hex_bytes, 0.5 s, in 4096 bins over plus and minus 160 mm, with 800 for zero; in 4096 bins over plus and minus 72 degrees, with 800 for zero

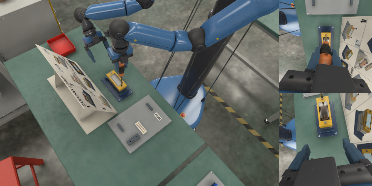R -163 871 704, 37 82 -44, -76 0 -65, 92. L -45 750 548, 0 100 1, -89 1 -46, 31. Base. Camera 1824, 5 88 48, 100 -5 0

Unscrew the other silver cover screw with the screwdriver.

8008008008008008000687FF7F87B37FA7FB69EFEB800800800
